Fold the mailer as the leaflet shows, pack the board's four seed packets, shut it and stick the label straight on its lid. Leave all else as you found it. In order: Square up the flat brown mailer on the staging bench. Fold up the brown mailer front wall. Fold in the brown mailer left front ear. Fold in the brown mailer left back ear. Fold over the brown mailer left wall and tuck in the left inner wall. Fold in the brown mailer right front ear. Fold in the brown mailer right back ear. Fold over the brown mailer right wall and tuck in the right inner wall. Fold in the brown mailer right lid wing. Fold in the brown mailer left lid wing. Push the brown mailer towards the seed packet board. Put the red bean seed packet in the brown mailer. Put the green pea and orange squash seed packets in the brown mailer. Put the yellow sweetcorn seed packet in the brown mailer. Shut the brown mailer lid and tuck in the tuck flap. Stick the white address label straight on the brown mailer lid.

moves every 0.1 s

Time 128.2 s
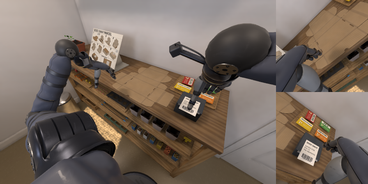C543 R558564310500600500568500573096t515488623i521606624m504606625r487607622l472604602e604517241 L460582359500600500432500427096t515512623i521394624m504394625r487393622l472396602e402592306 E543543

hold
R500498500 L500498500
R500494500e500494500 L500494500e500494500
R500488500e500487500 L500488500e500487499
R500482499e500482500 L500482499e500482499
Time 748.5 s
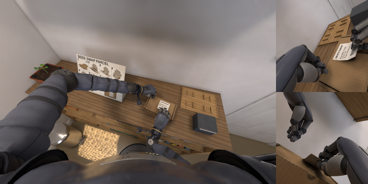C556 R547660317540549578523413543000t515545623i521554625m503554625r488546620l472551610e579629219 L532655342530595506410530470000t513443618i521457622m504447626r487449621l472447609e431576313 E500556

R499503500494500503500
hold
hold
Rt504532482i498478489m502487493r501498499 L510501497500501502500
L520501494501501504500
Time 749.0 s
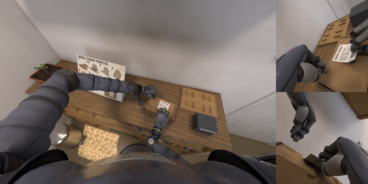C556 R547660317539552576524415546000t515545623i521554625m503554625r488547620l472551610e579629218 L535656341528596506409529471000t513443618i521457622m504447626r487449621l472447609e433576313 E500556

L525501493501502504500
Rr501496498 L524502493501502504500
L523502494501501503500
L523504493500501502500
L522505492
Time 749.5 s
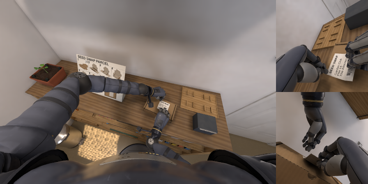C556 R547660317539552576524415546000t515545623i521554625m503554625r488546620l472551610e579629218 L548657337523597507406524474000t513443618i521457622m504447626r487449621l472447609e444580313 E500556

L521507492500500501500
L518511493
L515513494
L508509497
Rt504531482r501495497 L503503499
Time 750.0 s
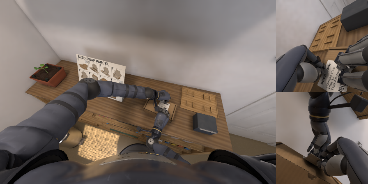C556 R547660317539552576524415546000t515545623i522554625m503554625r488546620l472551610e579629218 L555662334522597507406523474000t513443618i521457622m504447626r487449621l472447609e451586311 E500556

hold
hold
hold
L499501500
L500503500
L500503500
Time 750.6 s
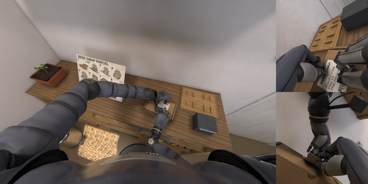C556 R547660317539552576524415546000t515545623i522554625m503554625r488546620l472551610e579629218 L555662334522597507406523474000t513443618i521457622m504448626r487449621l472447609e452586310 E500556

L500503500
L500504500
hold
hold
R501499500t501516493i499488495m501493497r500497499
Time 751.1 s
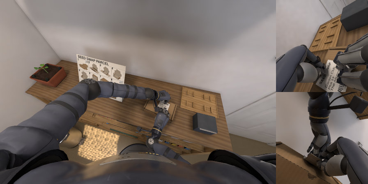C556 R547660318539552576524415546000t515545623i522554625m503554625r488546620l472551610e579629219 L555663334523597507406524474000t513443618i521457622m504448625r487449621l472447609e452586310 E500556

R501497500t500501500i500499500m500499500r500499500
R501497501t500499500i500502500m500501500r500502500l500502500
R501497501t500498500i500503500m500503500r500504500l500503500
R501497501t500497499i500504499m500504499r500505500l500505500
R500497500t500490500i500507500m500508500r500508500l500512500
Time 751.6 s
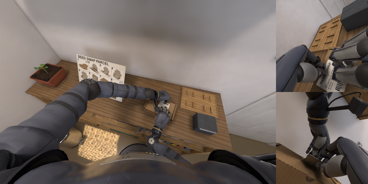C556 R547659318539552576524415547002t515540624i522558625m503557624r488550620l472555610e579629218 L555663334523597507406524474000t513443618i521457622m504448625r487449621l472447609e452587310 E500556

R498497495t499489500i499505500m501505500r500509501l500510500
R495498489t499490500m501503501r500510502
R493499486t499493500r500508502
R493499487
R495499488t500498500
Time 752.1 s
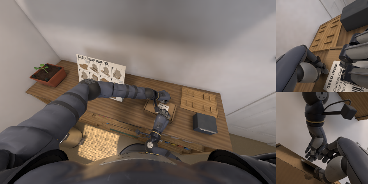C556 R544658312539552576524415547019t515527624i521562625m504562625r488562622l472564610e579628215 L555663334523597507406524474000t513443618i521457622m504448626r487449621l472447609e452587310 E500556

R496499488
R496499488t500501500
R496499489t500502501
R497499493t500503501
Rt500503501
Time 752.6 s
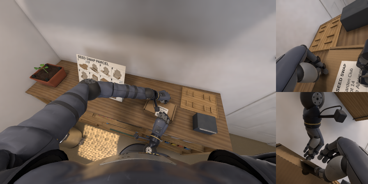C556 R542657307539552576524415546017t515529625i521562625m504562625r488562622l472564610e578627212 L555663334523597507406524474000t513443618i521457622m504448626r487449621l472447609e452587310 E500556

Rt500503500
hold
Rt500502499
hold
R500501501
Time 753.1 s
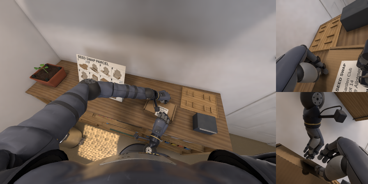C556 R542657307539552576524415546014t515532624i521562625m504562625r488562622l472564610e578627212 L555663334523597507406524474000t513443618i521457622m504448626r487449621l472447609e452587310 E500556

R500501502
hold
hold
Rt500499500
hold
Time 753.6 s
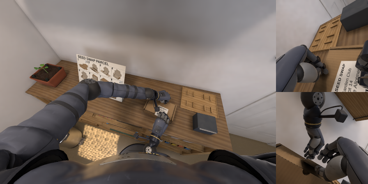C556 R542658307539552576524415546015t515532624i521562625m504562625r488562622l472564610e578627212 L555663334523597507406524474000t513443618i521457622m504448626r487449621l472447609e452587310 E500556

Rt500503500i500499500m500499500r500494500l500494500 L499502500
Rt502515495i500493498m501496498 L498499500
Rt503525491i499488496m501493497 L498496500
Rt504532484i499483493m501491496 L498494500
R500501499t503525486i499485493m500492497 L499493499
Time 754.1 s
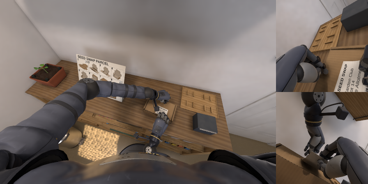C556 R542658307539552576524415546000t516547620i520556624m505557623r488556622l472558610e578627212 L554661333522597507406523474000t513443618i521457622m504448626r487449621l472447609e450586310 E500556

Rt503522487i500484493m500493497 L499493499
Rt503522487i500481491m500491496r500498500l500498500 L499493499
Rm500490496 L499492500
Rt503522487i499480491r500498500l500498500 L499492500
Ri504479491l500498500 L500492500
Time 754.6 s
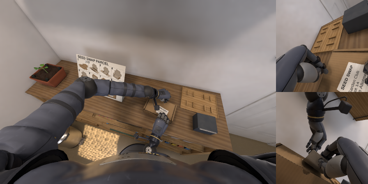C556 R542658307539552576524415546000t517549619i521557624m504555624r488554622l472556610e578627212 L554657333522597507406523474000t513443618i521457622m504448626r487449621l472447609e448584311 E500556

L500492500
Rt501522488i498478490m501492497r500498500l500498500 L500492500
R500499501502500499500 L500494500
R500498502506499497500i502476489
R501498502508499496500t503523487m500492496r500499500
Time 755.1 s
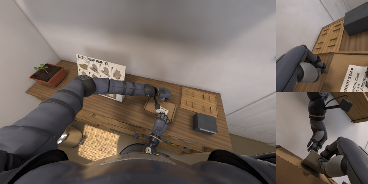C556 R542657308539547579521412542000t516549620i519557625m504553624r488552622l472554610e578628213 L554654333522597507406523474000t513443618i521457622m504448626r487449621l472447609e448583312 E500556

R501498502509500495500
R500498502510500495500i500475488r500499500l500499500
R500498503510500496500
R501498503509500496500
R501497502509499495500
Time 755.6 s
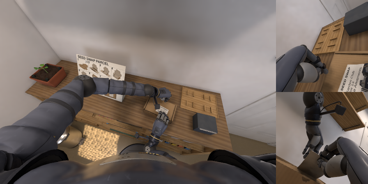C556 R543655309543528586513404525000t517549620i521556625m503553624r488551622l472553610e577629218 L554654333522597507406523474000t513443618i521457622m504448626r487449621l472447609e448583312 E500556

R501498504507499496500
R503499507
R504499509501501500500
R504500509
R504501509501500500500t501523487
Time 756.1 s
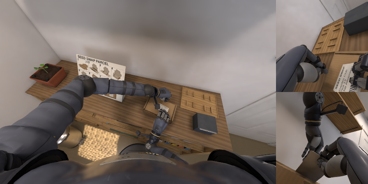C556 R545655313543523587511403520000t517549620i521556625m503553624r488551622l472553610e577630222 L554654333522597507406523474000t513443618i521457622m504448626r487449621l472447609e448583312 E500556

R504500509
R504500509
R504500509
R504501507
R502502504498500500500
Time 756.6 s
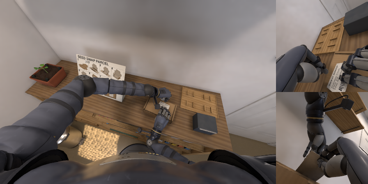C556 R547655318543523587510403520000t517549620i521556625m503553624r488551622l472553610e578630225 L554654333522597507406523474000t513443618i521457622m504448626r487449621l472447609e448583312 E500556

R501502502497500501500
R500502500497500502500
R500502500497500502500 L500500499
R500502500496500502500 L500501499
R500501499495500502500t500522487i498475486m502491495 L500502499
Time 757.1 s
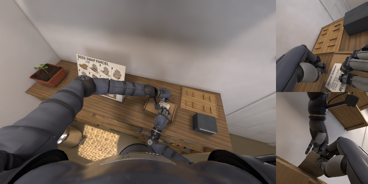C556 R547656318542530586514405527000t517549620i521556625m503553624r488551622l472553610e578630224 L554654333522597507406523474000t513443618i521457622m504448626r487449621l472447609e448583312 E500556

R499501498495500502500 L499503499
R500502498495500502500 L499503498
R499502499495500502500 L499502498
R499502499495500503500 L500502499
R499502499496500503500 L500503499
